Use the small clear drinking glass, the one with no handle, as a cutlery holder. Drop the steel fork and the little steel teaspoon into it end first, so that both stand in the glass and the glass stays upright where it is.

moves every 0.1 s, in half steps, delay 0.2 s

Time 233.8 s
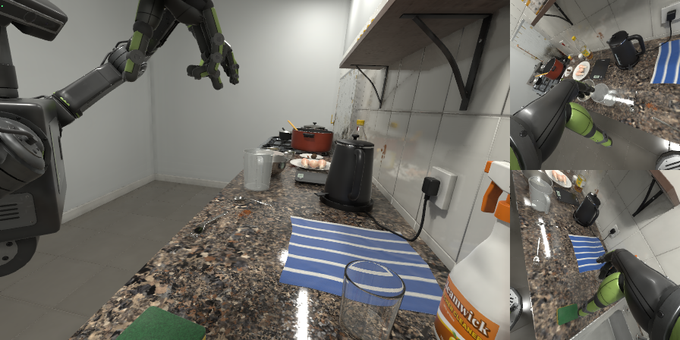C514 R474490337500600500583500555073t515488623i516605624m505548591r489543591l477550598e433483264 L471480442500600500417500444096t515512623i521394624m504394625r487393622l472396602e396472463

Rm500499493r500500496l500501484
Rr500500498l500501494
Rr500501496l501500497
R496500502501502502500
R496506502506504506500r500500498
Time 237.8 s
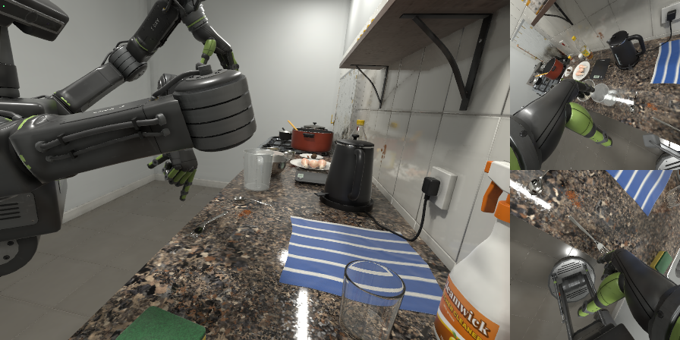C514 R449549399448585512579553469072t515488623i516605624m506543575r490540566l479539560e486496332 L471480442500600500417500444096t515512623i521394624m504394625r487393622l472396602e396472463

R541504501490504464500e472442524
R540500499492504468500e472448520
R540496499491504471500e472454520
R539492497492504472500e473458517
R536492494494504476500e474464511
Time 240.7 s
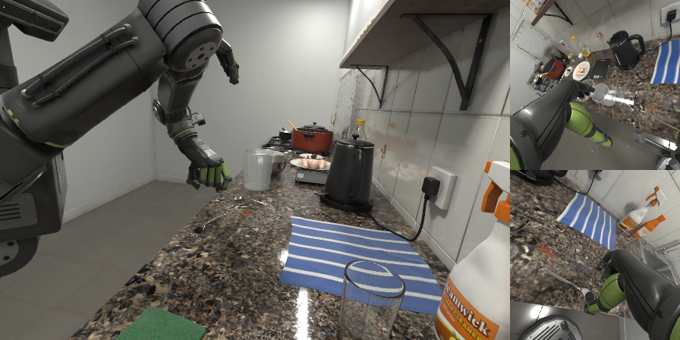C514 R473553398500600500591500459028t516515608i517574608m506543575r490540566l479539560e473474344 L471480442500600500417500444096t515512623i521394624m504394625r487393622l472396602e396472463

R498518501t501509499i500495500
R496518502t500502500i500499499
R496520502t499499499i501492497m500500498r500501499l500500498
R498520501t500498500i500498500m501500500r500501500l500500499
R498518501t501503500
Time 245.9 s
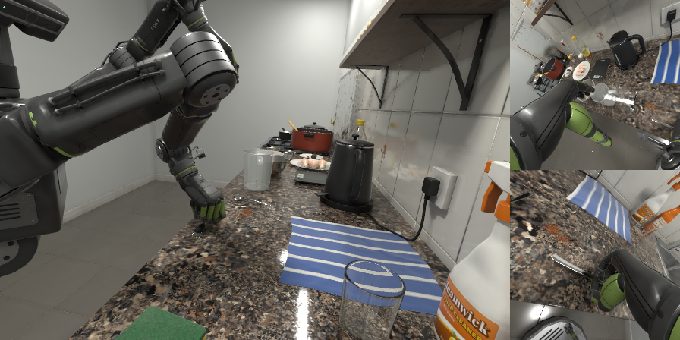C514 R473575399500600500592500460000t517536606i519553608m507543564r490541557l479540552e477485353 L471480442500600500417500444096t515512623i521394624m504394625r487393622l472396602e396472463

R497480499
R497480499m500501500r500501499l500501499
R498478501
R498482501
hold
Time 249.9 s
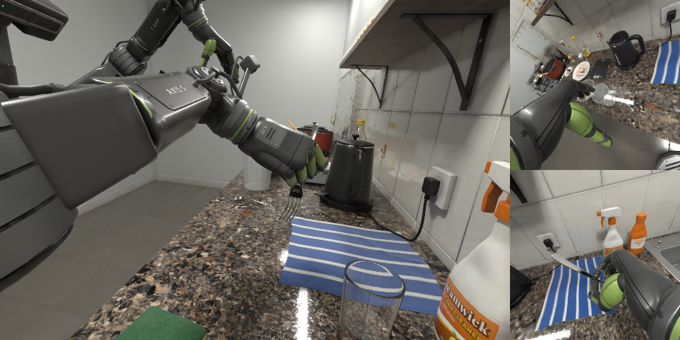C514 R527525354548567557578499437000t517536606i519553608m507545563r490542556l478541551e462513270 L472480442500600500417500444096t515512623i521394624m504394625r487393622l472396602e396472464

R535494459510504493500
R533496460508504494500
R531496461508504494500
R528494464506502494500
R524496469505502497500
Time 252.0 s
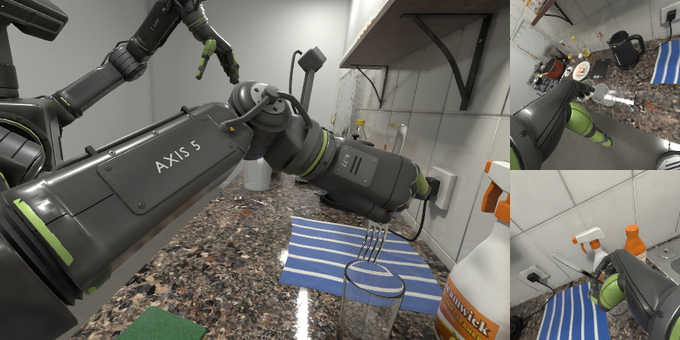C514 R548524330557553563574500433000t518536606i519553608m507545563r490543556l478541551e454527264 L472480442500600500417500444096t515512623i521394624m504394625r487393622l472396602e396472464

R500496504
R504496507502498499500
R507500510504498498500
R508502511504500498500
R509500513503500496500
R509500513504500495500
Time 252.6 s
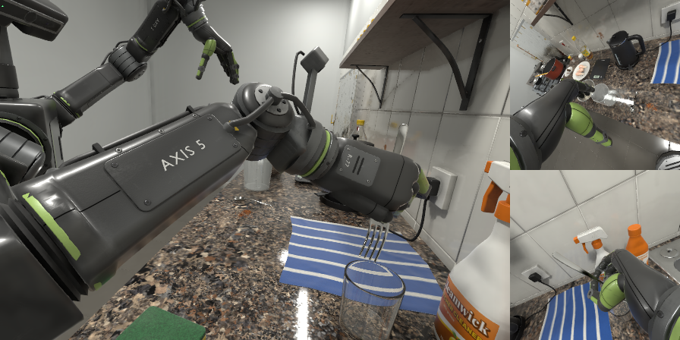C514 R550525332557552564575501434000t518536606i519553608m507545563r490543556l478541551e455525264 L472480442500600500417500444096t515512623i521394624m504394625r487393622l472396602e396472464

R508504511504500495500
R507506510504500495500
R506508508
R504510507504500498500
R501514506504500495500
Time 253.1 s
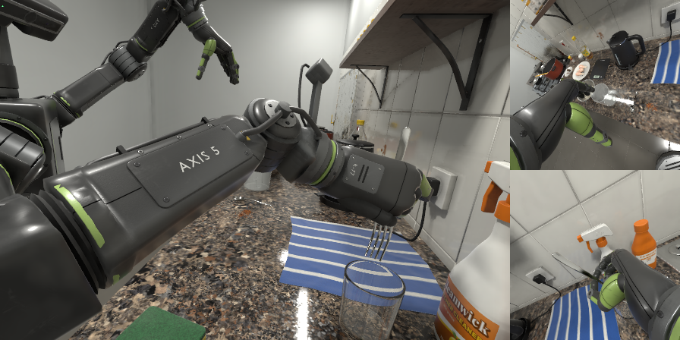C514 R553526335559547566575500434000t518536606i519553608m507545563r490543556l478541551e457523265 L472480442500600500417500444096t515512623i521394624m504394625r487393622l472396602e396472464

R499516503504500495500
R499518498
R499518498504500498500
R496520497
R495522498501500497500
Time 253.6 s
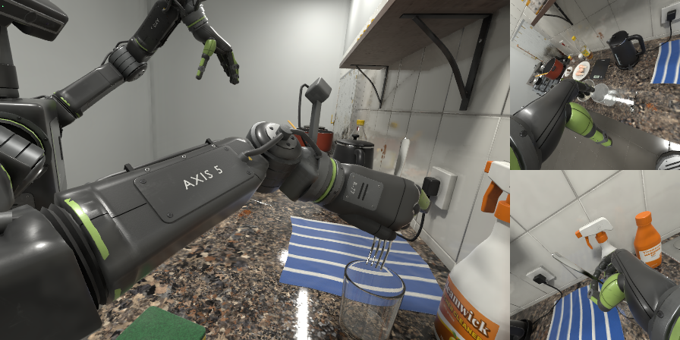C514 R554531335560544567575501434000t518536606i519553608m507545563r490543556l478541551e456525265 L472480442500600500417500444096t515512623i521394624m504394625r487393622l472396602e396472464

R494526497501500497500e492504493
R493528495e492500493
R493526495502500499500e493500495
R493524495
R493522495
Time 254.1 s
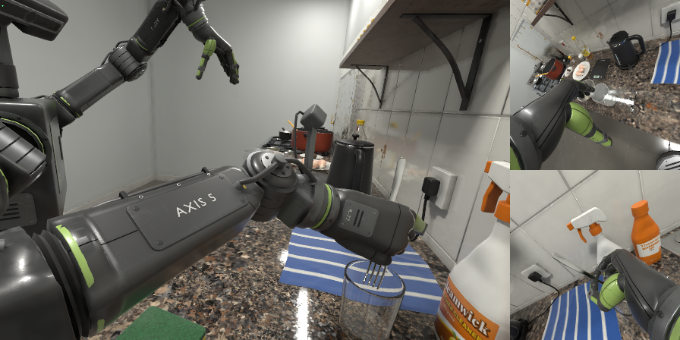C514 R553539334560542568575501434000t518536606i519553608m507545563r490543556l478541551e454526263 L472480442500600500417500444096t515512623i521394624m504394625r487393622l472396602e396472464

R491522496
R491516496
R494512497
R496506500
hold
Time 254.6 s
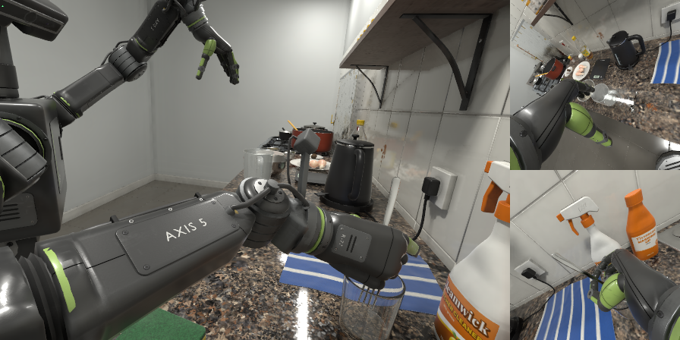C514 R552545333560541568575501433000t518536606i519553608m507545563r490543556l478541551e452527262 L472480442500600500417500444096t515512623i521394624m504394625r487393622l472396602e396472464

hold
hold
Rt500503499i500498499
Rt501500500i500499500
Rt500498500i500502500
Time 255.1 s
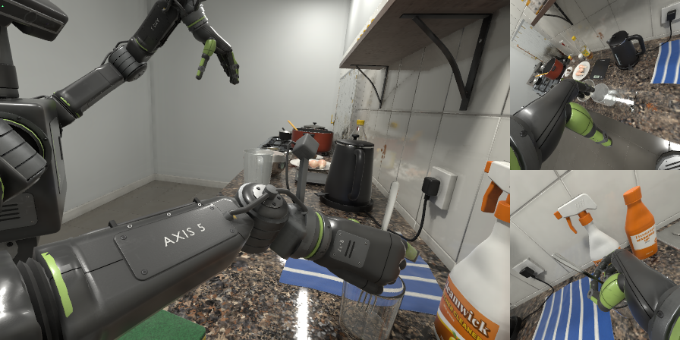C514 R552546333560541568575501434000t518536606i519553608m507545563r490543556l478541551e452527262 L472480442500600500417500444096t515512623i521394624m504394625r487393622l472396602e396472464

Rt500496500i500504500
Rt500491501i499511499m500499503r500499502l500499501
Ri499511499m500499507r500500504l501498505
Rt500498500i499507500m500498507r500499503
Ri499502500m500500506r500498506
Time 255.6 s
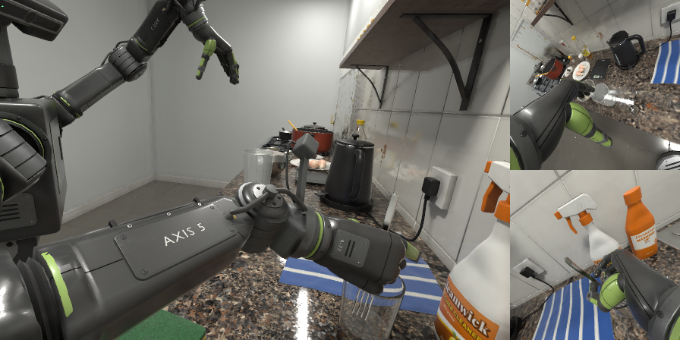C514 R552546333560541568575501434009t518529607i518561608m507544565r490542557l478541551e452527262 L472480442500600500417500444096t515512623i521394624m504394625r487393622l472396602e396472464

Rm500500505l500500502
Rr500500503l500500502
Rr500500502
Rr500500502l500500502
hold
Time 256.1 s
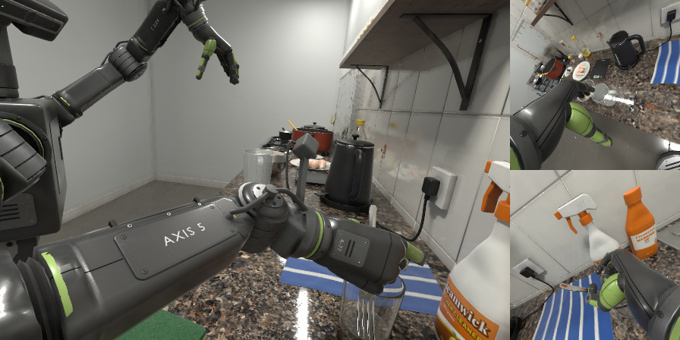C514 R552546333560541568575501434010t518529606i517566607m507544574r490541565l478539558e452527262 L472480442500600500417500444096t515512623i521394624m504394625r487393622l472396602e396472464

R496494500r500500502l501500502
R494488497
R493482495
R494480497496500502500
R494478497494500506500
R491474496492498506500
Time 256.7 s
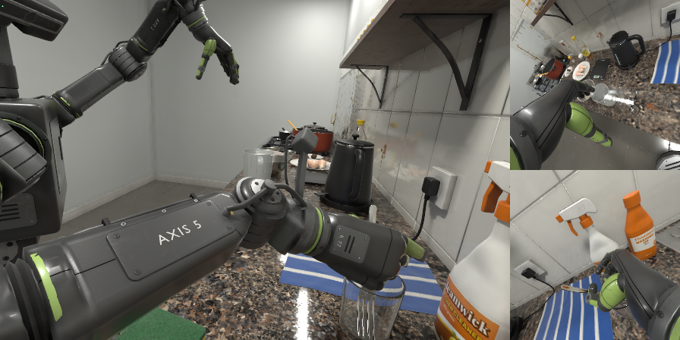C514 R551543332560542568575501434010t518529606i517566607m507544574r490541566l479539559e451527262 L471480442500600500417500444096t515512623i521394624m504394625r487393622l472396602e396472464

R487472498492494506500
R486472499490490507500
R486470499490488507500
R485468501489486508500
R484468504487484509500
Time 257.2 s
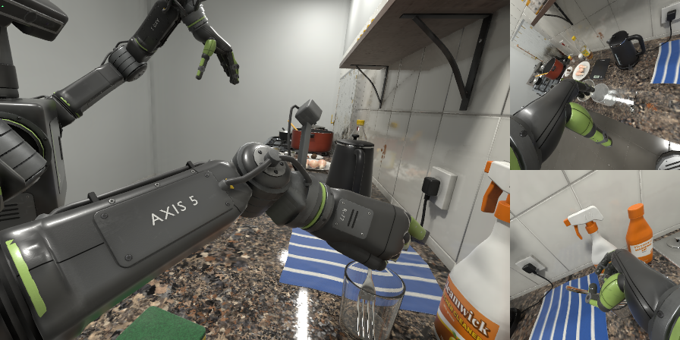C514 R548537331552552568579501439010t518529606i517566607m507544574r490541566l479539559e450527261 L471480442500600500417500444096t515512623i521394624m504394625r487393622l472396602e396472464

R481468508487480509500
R481470510486478508500
R479472516484478509500
R477474521484476509500
R477474524483474507500
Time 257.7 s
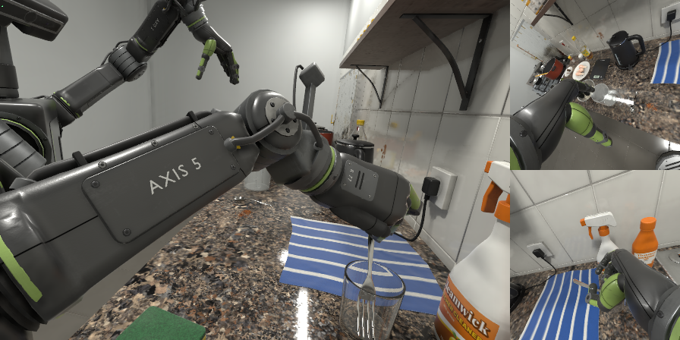C514 R543530333535565568589501454010t518529606i517566607m507544574r490541566l479539559e452525262 L472480442500600500417500444096t515512623i521394624m504394625r487393622l472396602e396472464

R476476527480474506500
R474478532480474506500
R472484537480472506500
R471486543480472504500
R471490547479470502500
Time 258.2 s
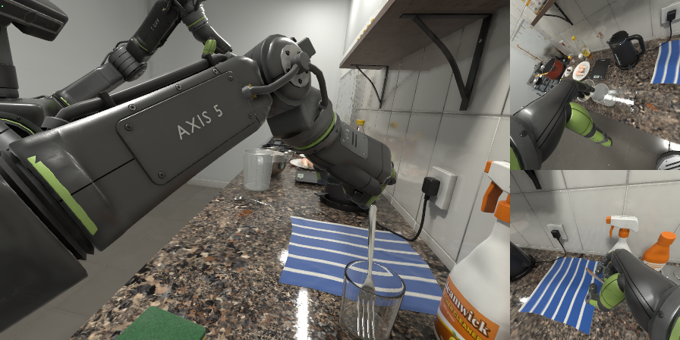C514 R536525341513578561598500478010t518529606i517566607m507544574r490541566l479539559e457520266 L472480442500600500417500444096t515512623i521394624m504394625r487393622l472396602e396472464

R469494553479470502500
R469496557480470501500
R470498562479468500500
R470502566478468498500t499501500i500499500r500500499e529466532
R469504569480468497500t500504499i501496499m500500498r500500497l500500498e528464535
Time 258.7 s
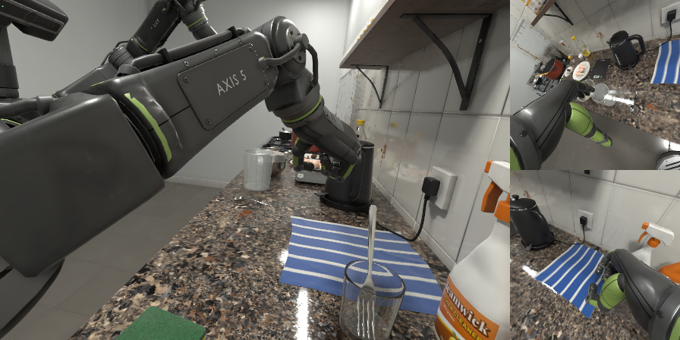C514 R528525355496589545600500507010t518529606i517566607m507544574r490541566l479539559e465513273 L472480442500600500417500444096t515512623i521394624m504394625r487393622l472396602e396472464

R467504570482468496500t500501500i500499500m499500500r500500499l499500500e526466536
R467508570482468496500t500503499i500497499m500500499r500500499l500500499e526468540
R468512572483468493500t500499500i500499500m500500501r500500501l500500501
R470516575485468492500t500502499i500497499m500500499r500500499l501500499
R471518577485468492500t500498501i500501501m500500501r500500501l500500501
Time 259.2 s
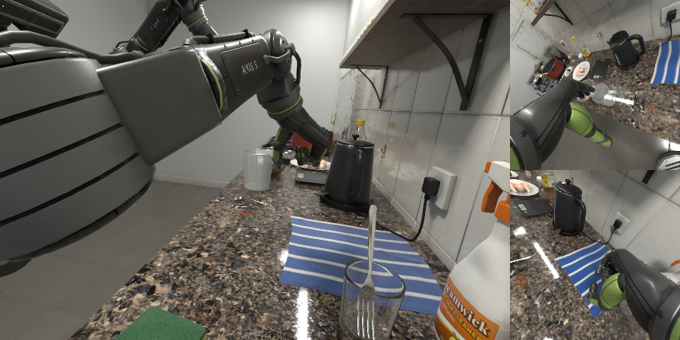C514 R519528374489596526593500537006t518532606i518563607m506543573r490541565l479539559e473503284 L472480442500600500417500444096t515512623i521394624m504394625r487393622l472396602e396472463

R474522578486468491500t500499501
R476524579488468491500l500500501e526478561
R477526576488468491500m500500501
R478528573490470490500
R479532570493470490500
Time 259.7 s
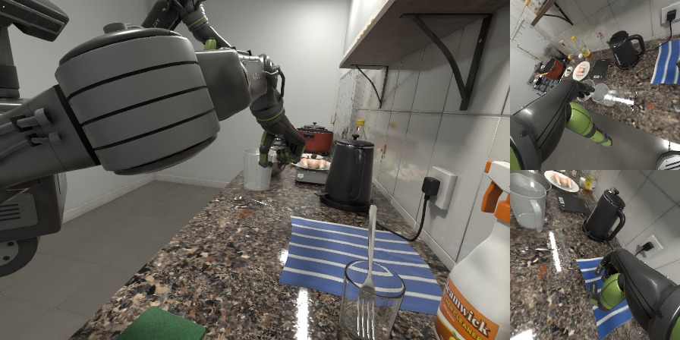C514 R513535395492599509577501564008t518531607i518564608m506543574r490541566l478539559e480497300 L472480442500600500417500444096t515512623i521394624m504394625r487393622l472396602e396472463

R480534568494472492500
R480534568494472492500
R482534564495472491500e513502559
R486534558497474495500e511506551
R488532554498476496500e511514546
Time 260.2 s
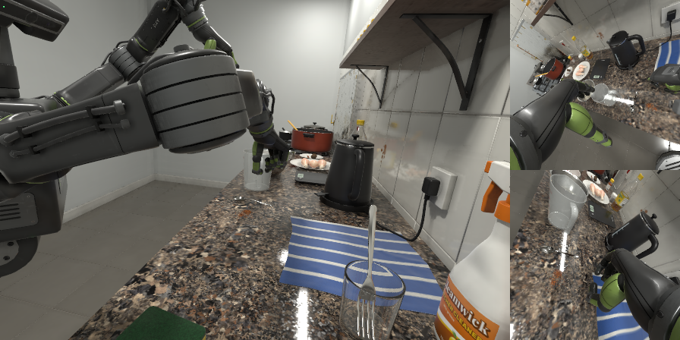C514 R508545413498600500556500583008t518531607i518564608m506543574r490541566l478539559e485498317 L472480442500600500417500444096t515512623i521394624m504394625r487393622l472396602e396472463

R490532553501476497500e510518544
R491532550502478499500
R491530546500478500500
R492530540500480500500
R494532535502482499500
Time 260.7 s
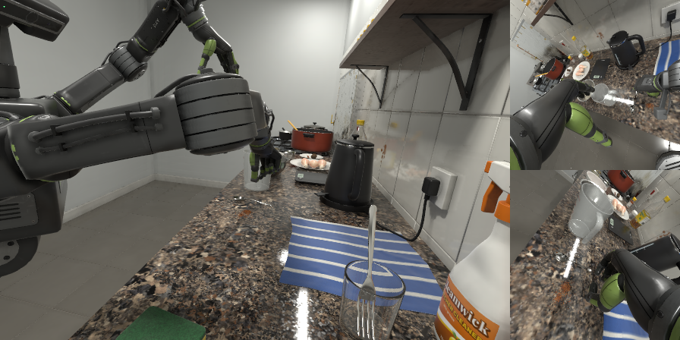C514 R506555427500600499536501593008t518531607i518564608m506543574r490541566l478539559e488502330 L472480442500600500417500444096t515512623i521394624m504394625r487393622l472396602e396472463

R496530531502484499500
R498530530502486499500
R499528528500490500500
R497524524500492500500
R497522520
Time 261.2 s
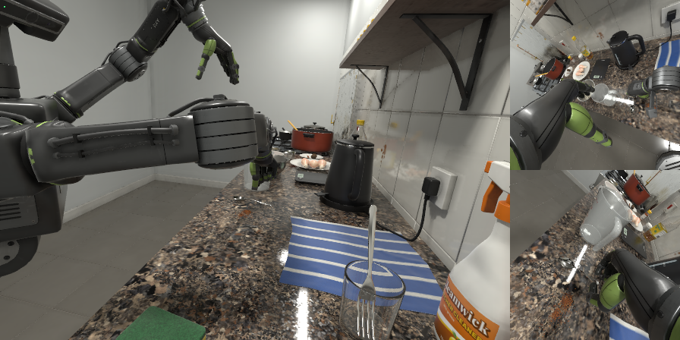C514 R506564436500600499522501597008t518531607i518564608m506543574r490541566l478539559e489509338 L471480442500600500417500444096t515512623i521394624m504394625r487393622l472396602e396472463

R499522514
R499520512
R498516510
R499514507
R501512506
